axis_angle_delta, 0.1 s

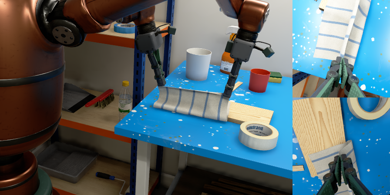R 362 -659 98, -6 15 -99, -100 -3 6, 2. L 356 -421 95, 8 -30 -95, -100 -4 -7, 1. Camera -709 -777 522, 85 33 -41, 38 -92 5

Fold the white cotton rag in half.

right position: 4.4 0.0 -3.2; rotation: 0.01 1.00 -0.03 1.2; gripper: 0.0
left position: 4.1 0.3 -3.5; rotation: -0.03 -1.00 0.06 0.9; gripper: 0.0
